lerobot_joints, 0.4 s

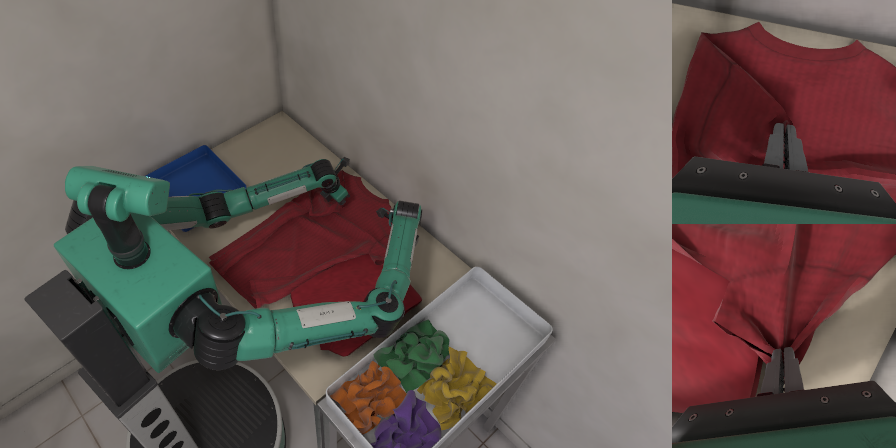R joints 71 31 -78 61 -105 83 -72, 741 -278 64, 0 0 -100, 98 20 0, 3. L joints 52 -3 -35 52 18 -78 21, 801 34 35, 37 -5 -93, -15 -99 0, 3. Torso joints 691. Base. Camera -163 -810 1543, 46 41 -79, 67 -74 0
{"right_j1.pos": 71.1, "right_j2.pos": 31.1, "right_j3.pos": -78.3, "right_j4.pos": 61.2, "right_j5.pos": -105.1, "right_j6.pos": 83.5, "right_j7.pos": -72.4, "right_grip.pos": 3, "left_j1.pos": 51.9, "left_j2.pos": -2.7, "left_j3.pos": -35.4, "left_j4.pos": 52.1, "left_j5.pos": 17.9, "left_j6.pos": -77.6, "left_j7.pos": 21.2, "left_grip.pos": 3, "t1.pos": 691.4, "forward.pos": 0.0, "left.pos": 0.0, "turn_left.pos": 0.0}

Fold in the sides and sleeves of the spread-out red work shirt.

{"right_j1.pos": 71.2, "right_j2.pos": 31.1, "right_j3.pos": -78.3, "right_j4.pos": 61.2, "right_j5.pos": -105.1, "right_j6.pos": 83.5, "right_j7.pos": -72.5, "right_grip.pos": 1, "left_j1.pos": 52.5, "left_j2.pos": -3.4, "left_j3.pos": -35.5, "left_j4.pos": 54.8, "left_j5.pos": 17.2, "left_j6.pos": -80.9, "left_j7.pos": 22.8, "left_grip.pos": 2, "t1.pos": 691.3, "forward.pos": 0.0, "left.pos": 0.0, "turn_left.pos": 0.0}
